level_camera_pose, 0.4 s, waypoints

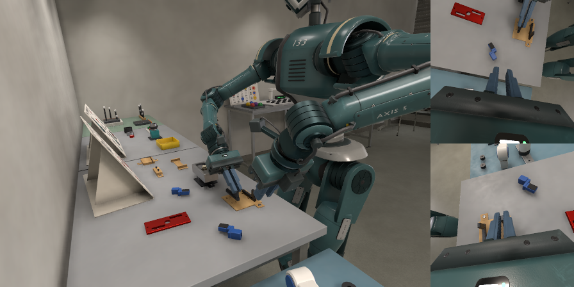R 41 358 707, 33 65 -69, -90 -1 -44, 7. L 89 266 499, -25 82 52, 90 -1 44, 16. Base. Camera 421, -2 28 96, 100 7 0
R510589427533565431410499456007 L522566375475582552590499544016 B500500500

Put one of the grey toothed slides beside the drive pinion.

R506579436533565431410499456000
